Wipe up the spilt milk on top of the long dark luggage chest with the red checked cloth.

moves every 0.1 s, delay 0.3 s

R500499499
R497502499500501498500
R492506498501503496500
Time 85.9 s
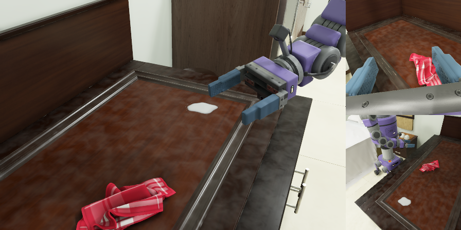C533 R523574376415522452449491586094e599505413

R485512498501506493500
R478518498501509490500
R475523498502511488500
R474524497502512487500e476502483
R474524497502512486500e470500484
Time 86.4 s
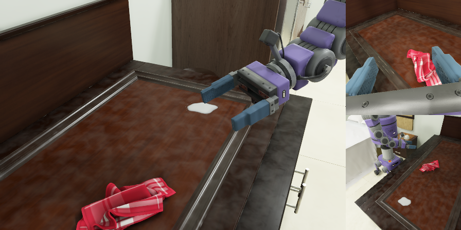C533 R518578375414529458455495589094e596505411

R474524498502512486500e466499482
R474523498502512486500e462498479
R474524497502512486500e457498476
R474524497502512486500e452498473
R474525497502512486500e448497470
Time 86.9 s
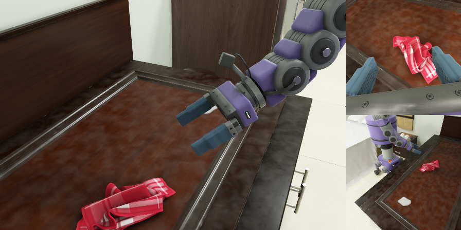C533 R504593375417551478475501597094e581507402

R475523497502512486500e445497467
R475523498502512486500e441497463
R476522499502512487500e442498461
R477521500502511488500e448501458
R481516499502509490500
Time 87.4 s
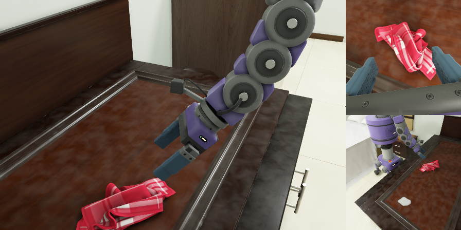C533 R490607373431572495497503600094e554506387

R486510500502507492500
R492506500502505495500
hold
hold
hold
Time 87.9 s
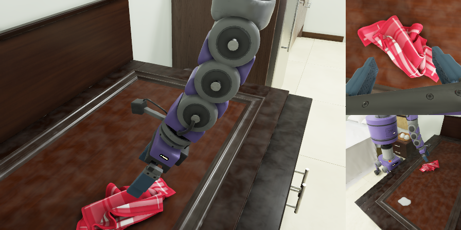C533 R479617372445584506513501599094e529506369

hold
hold
R501498500
R502497500
hold
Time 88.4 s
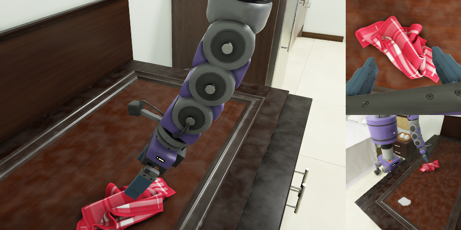C533 R479618373446584508514499599094e528506366

hold
R500499501
R497506502
R492515503
R487525504
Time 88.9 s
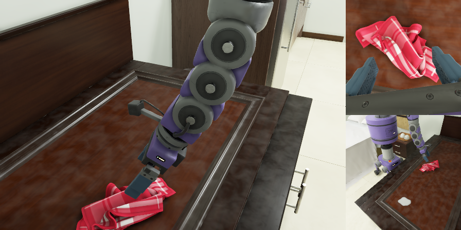C533 R479617373446584508514499599094e528506366

R484532504500500501500
R483533504
R485528503500500501500
R488521502
R492517501
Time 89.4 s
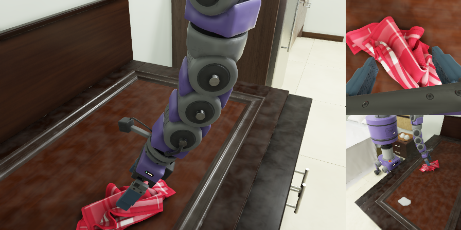C533 R472631375446584508514500599094e519517363

R494514501
R495512501
R498507501
hold
hold
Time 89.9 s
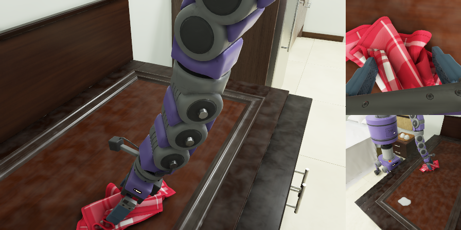C533 R466642376446584508514500599094e514531360

hold
R501499500500500500490
R501499500500500500490
R501499500500500500490
R500499500500500500490
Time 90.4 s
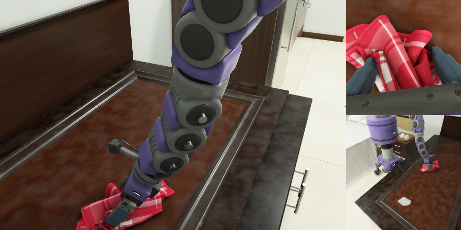C533 R466643376446584508514500599093e514533360

R500499500500500500490
R501499500500500501490
R501499500500500501490
R501499500500500500490
R501499501500500500490
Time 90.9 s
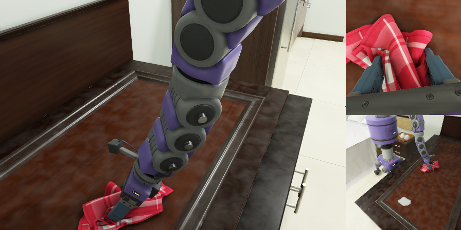C533 R466643376445583508514500599065e514533360

R501499501500500500490
R501499500500500500490
R501499500500500500490
R501499500500500500490
R501499500500500500490
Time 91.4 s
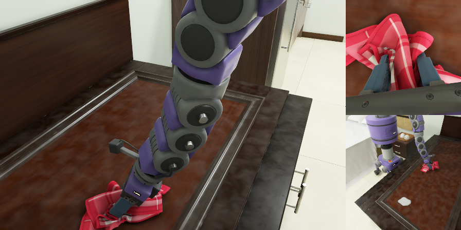C533 R466643376445583508514500599041e514533360

R501499500500500500490
R501499500500500500490
R500499500500500500490
R500499500500500500491
R501500501500500500493
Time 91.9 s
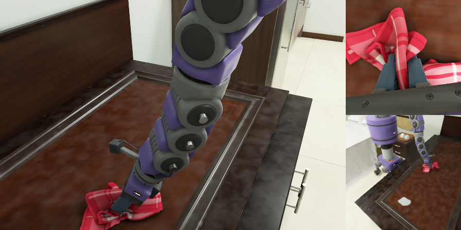C533 R466643376445583508514500599018e514533360

R501500500500500500494
R501498500500500500494
R502491501500500500494
R503481502
R504468503500501499500
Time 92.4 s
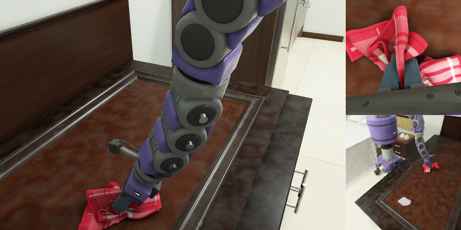C533 R466643376445583508514500599011e514533360

R506459504500502499500
R510453508500503499500
R518454510499503498500
R523458514499502498500
R529464518499502499500
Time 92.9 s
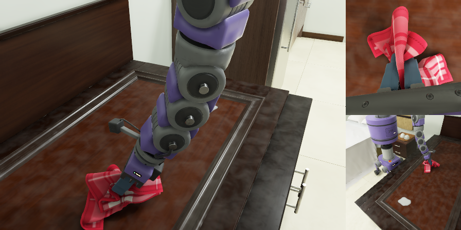C533 R468628377446584510517499599011e515520361

R533470521500502499500e539474529
R534478521500502499500e537481530
R527485517499502499500e528488525
R518491513e516493518
R510496507e506497511
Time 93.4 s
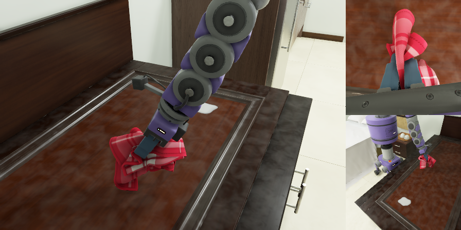C533 R483609386448585512521499598011e533500373

hold
hold
hold
hold
hold
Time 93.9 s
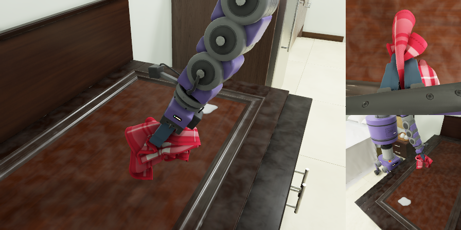C533 R489607391449585512523500597011e541496381

R501497499
hold
hold
hold
hold
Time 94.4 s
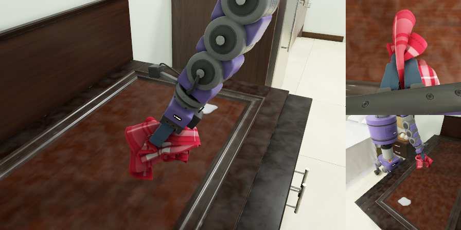C533 R489606391449585512523500597011e542496381

hold
hold
hold
hold
B500497501
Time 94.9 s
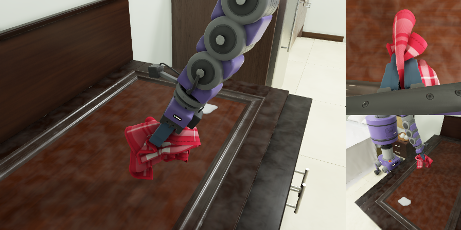C533 R489606391449585512523500597011e542496381

B501489502
R502498500 B501478505
B502468507
B502459509
B503452511
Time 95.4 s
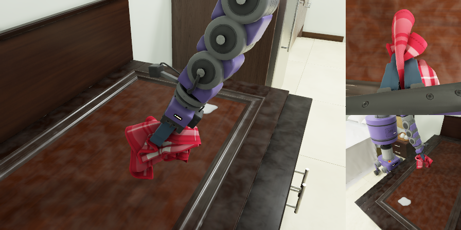C533 R490606392449585512522499598011e543496383

B503446512
B504441513
B504437514
B504434515
B504433515
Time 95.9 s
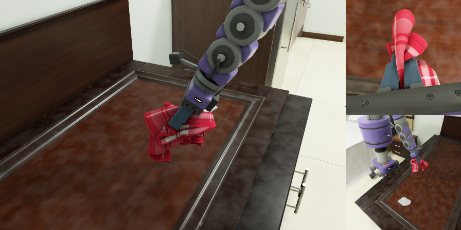C533 R501606409449585510518500598011e553496401

B504435514
B504437514
B504440513
B504445512
B503453511
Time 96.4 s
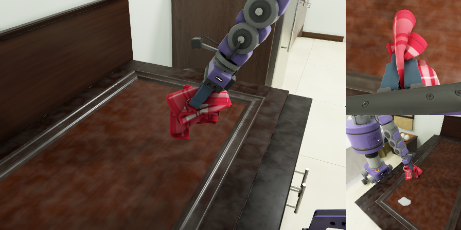C533 R514606434448585507513500599011e566496427

B502460509
B501469507
B501479505
B501489502
hold
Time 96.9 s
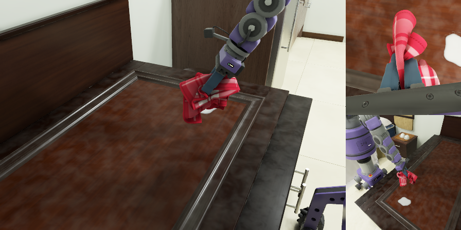C533 R523606453448585504509500600011e576496449

hold
hold
hold
hold
hold
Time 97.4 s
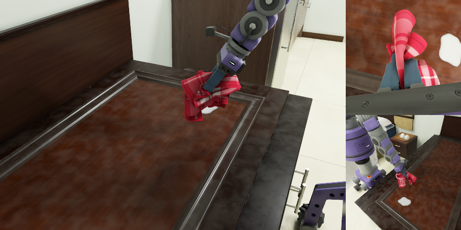C533 R524607455448585504508500600011e577496453

hold
hold
hold
hold
hold
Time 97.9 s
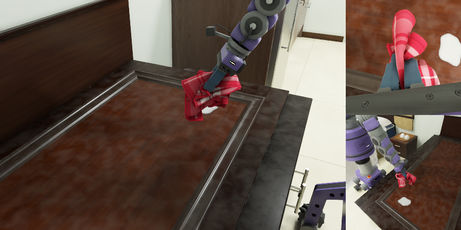C533 R524606455448585504508500600011e578496454

hold
hold
hold
hold
hold
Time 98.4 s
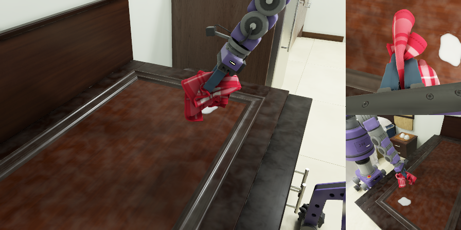C533 R524607455448585504508500600011e578496454

hold
R503506507500502500500
R505515515500504501500
R507526522500505502500
R510534528501507502500
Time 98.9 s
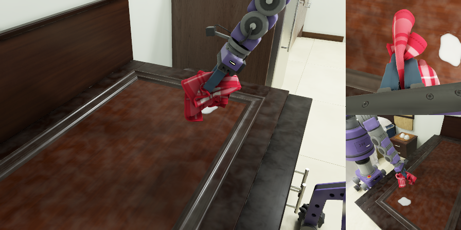C533 R524607455448585505509500600011e578496453

R509536532501508502500
R509537535501509502500
R508534532501508502500
R508530528501506502500
R508528525501504501500
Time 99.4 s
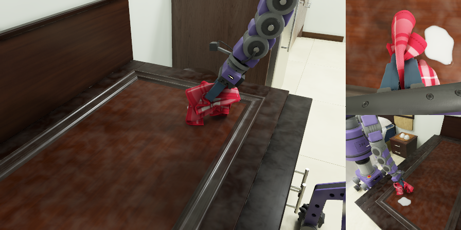C533 R527624470447584511520500598011e573510457

R508525521
R511518521
R515511520
R512506513
R506503505
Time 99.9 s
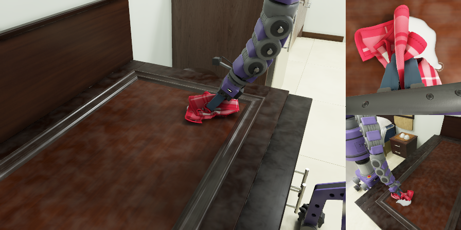C533 R531641483446583515527500596011e573529461

hold
hold
R505502515
R505502528
R497501532
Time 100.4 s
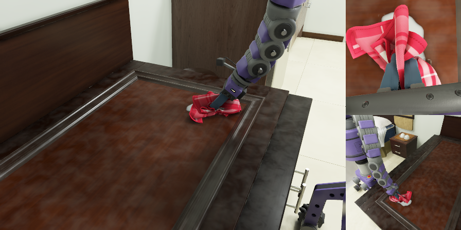C533 R534642487445582515528500596011e576532466

R488500529
R479501522
R471501514
R469501507
R469500502
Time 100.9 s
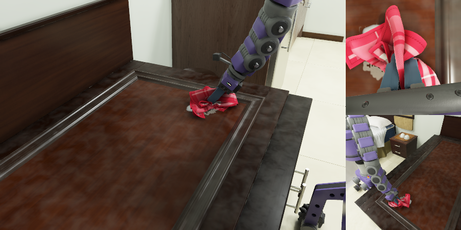C533 R532642500446583515527501596011e579533474

R470500497
R469500492
R473500486
R478499480
R487500476e488501483
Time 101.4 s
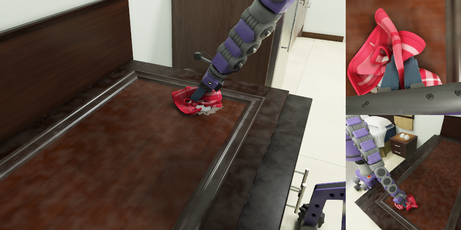C533 R515643501446583515527500596011e575538475

R497500475e488497482
R504500475e488495481
R512501474e491493480
R522501477
R527500483
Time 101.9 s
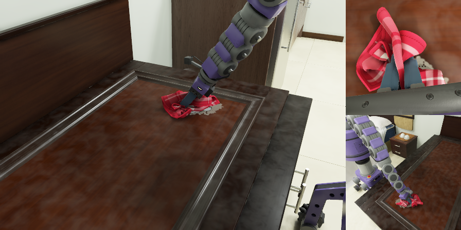C533 R508643491445582516528500596011e567539466

R531501490
R531501496
R532500501
R530500508
R528500514
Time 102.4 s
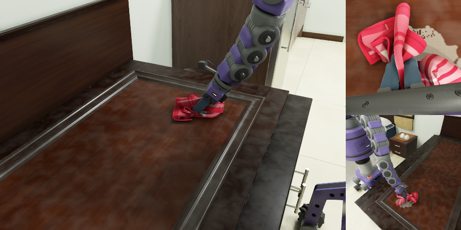C533 R520643482445582516528500596011e567534457

R524500521
R517499526
R507499530
R496500529
R486500525
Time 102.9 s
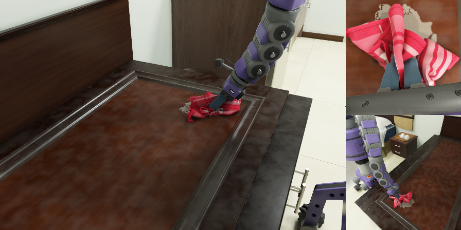C533 R534643489446583515528500596011e575533463

R478499519
R472500512
R471500505
R469500499
R472500493
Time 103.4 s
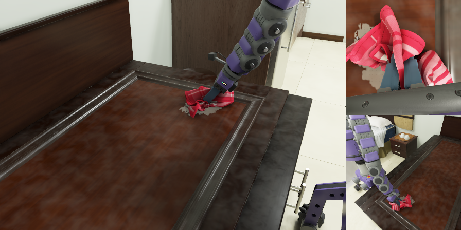C533 R528643501446583515527500596011e577535474

R472500486
R478500481
R487500476e486502482
R495500474e484496478
R504501473
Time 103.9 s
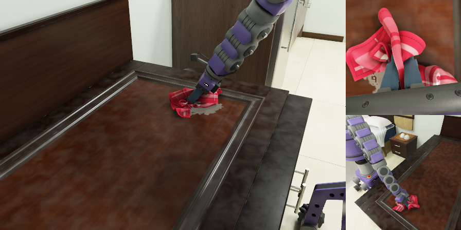C533 R513643498446583516528500596011e573539472

R515501474
R523501480
R530502488
R531502497
R531502505
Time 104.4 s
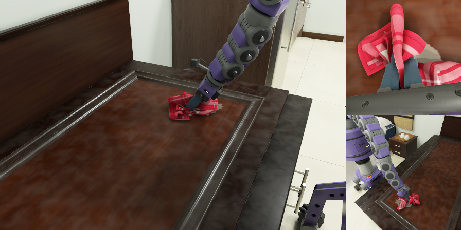C533 R514643486445582516528500596011e566536461

R527501514
R522501521
R511501525
R497501527
R484501523
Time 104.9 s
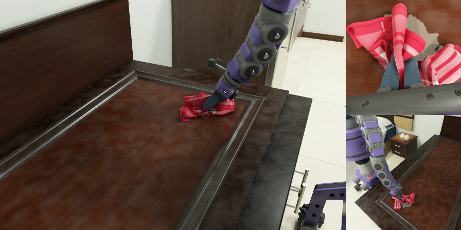C533 R528643488445582516527500596011e572534462

R476502514
R473501502
R471500493
R480501484
R492500475
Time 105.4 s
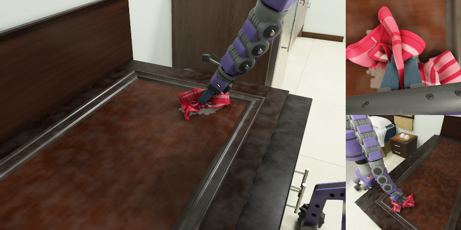C533 R522643498446583515528500596011e574535471

R507500476
R522501483
R527501497e510497503
R525502510e514500515
R514498516e511497518
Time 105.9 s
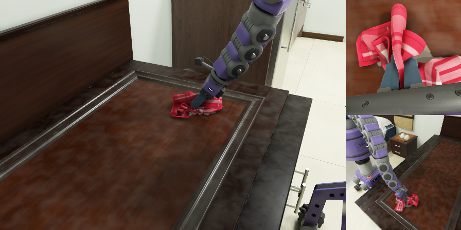C533 R518643489446582516528500596011e568536463

R499492515500499499500
R492478510500498499500
R497459504500497499500
R500447495500495499500
R498445488499494499500
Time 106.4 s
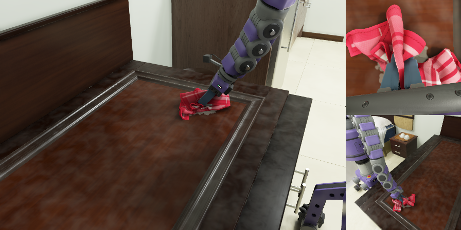C533 R524641494446583515527500596011e573533468

R497455476499493499500
R497467462499493499500
R494478452499494499500
R494488445499494499500
R493491446499495499500
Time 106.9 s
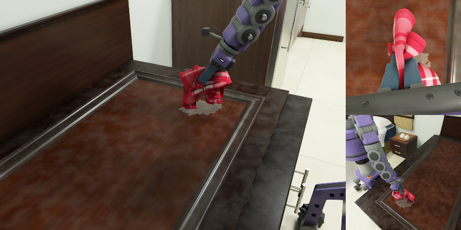C533 R522616488446583511517499598011e573508470

R495493447499495499500
R498494455500496499500
R498495468500497500500
R498496481
R499498492
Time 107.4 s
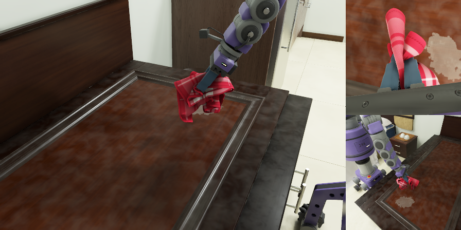C533 R519611460447585504508500600011e571500455

hold
hold
R502498500500499500500
hold
hold
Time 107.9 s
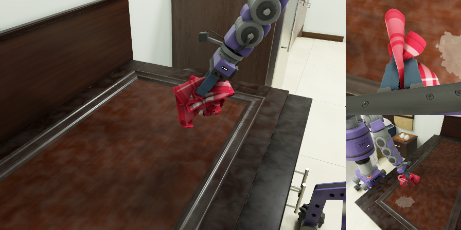C533 R518610454447585504506500600011e572500449

hold
hold
hold
hold
hold
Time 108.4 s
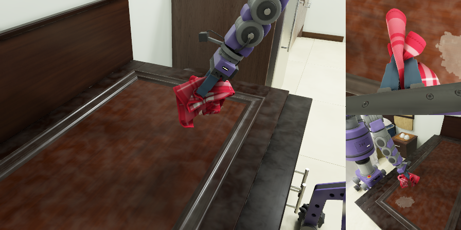C533 R519610454447585503506500600011e572499449

hold
hold
hold
hold
hold
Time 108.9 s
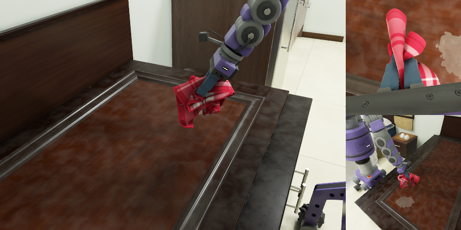C533 R519610454447585503506500600011e572499449

hold
hold
hold
hold
hold
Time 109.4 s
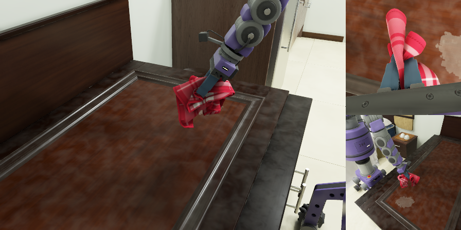C533 R519610454447585503506500600011e572499449

hold
hold
hold
hold
R494503497500499501500
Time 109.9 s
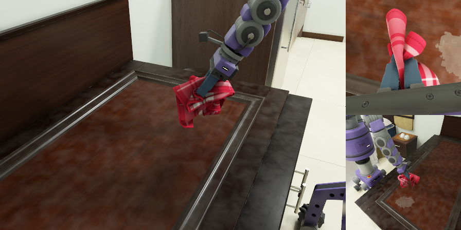C533 R519610454447585503506500600011e572499449

R487510494500497501500
R480517489500496501500
R474522485500495501500
R470526484500494502500
R469526484500493503500
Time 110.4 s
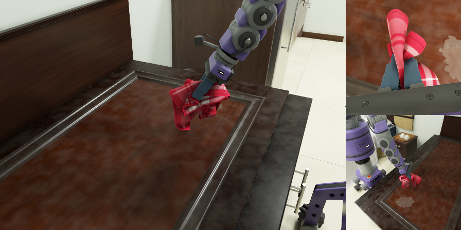C533 R514613452446584502503500600011e567502448

R476525486500495502500
R482523488500497502500
R489522490
R493522491
R496520492
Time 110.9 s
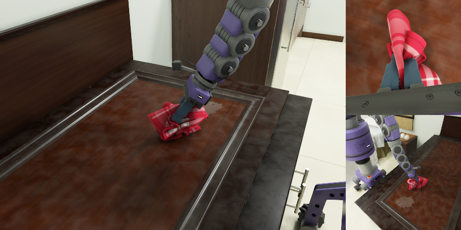C533 R499628443445583496493500600011e553517438

R497515494
R500508498
R501501500
hold
R501498500500499500500
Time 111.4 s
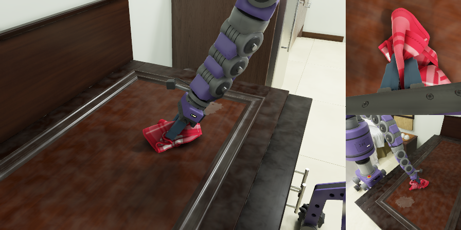C533 R495640439444583496492500600011e552531433

hold
hold
hold
hold
R501498501
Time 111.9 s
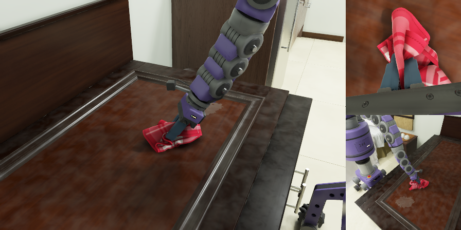C533 R495640439444583496492500600011e552531433

hold
hold
hold
R501499501500500500540
R501499501500500500540
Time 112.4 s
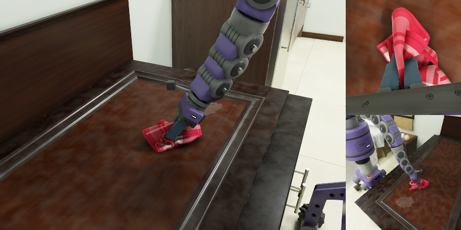C533 R495640439444583496492500600011e552531433

R501498500500500500540
R501498500500500500540
R501498500500500500540
R501498500500500500540
R501498500500500501540
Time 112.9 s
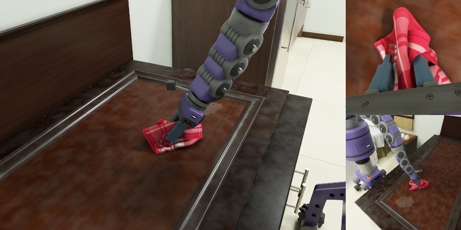C533 R495640439444583496492500600039e552532433

R501499500500500501533
R501498500500500500500
R501498500
hold
hold
